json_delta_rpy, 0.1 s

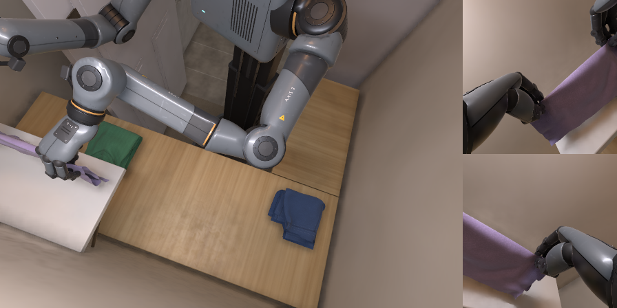R 704 -255 1332, 32 6 -95, 93 15 33, 0, tips 17 44 121, 24 58 124, 6 58 124, -13 53 121. L 640 -42 1331, 32 0 -95, -94 -8 -32, 0, tips 18 -44 121, 25 -58 125, 6 -57 124, -13 -53 121. Base. Camera 574 307 1887, -31 -14 -94, -61 79 8

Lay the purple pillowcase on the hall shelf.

{"right": {"position": {"x": 2.2, "y": -3.8, "z": -0.7}, "rotation": {"roll": 0.0, "pitch": 0.3, "yaw": 0.2}}, "left": {"position": {"x": -0.3, "y": -4.6, "z": -0.6}, "rotation": {"roll": 0.0, "pitch": 0.0, "yaw": 0.5}}}
